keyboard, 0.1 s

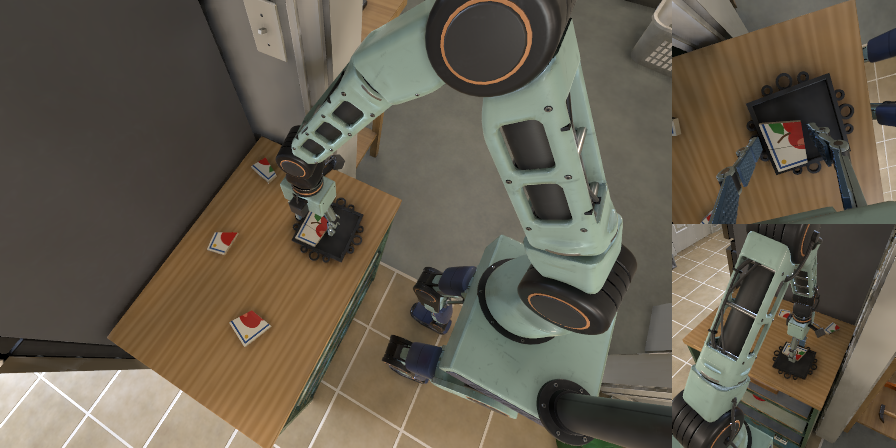R -75 735 323, 0 100 0, 87 0 -50, 79. Base. Camera 775, -3 92 39, 100 3 0

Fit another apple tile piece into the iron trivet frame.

> a1 r5 s1 j1
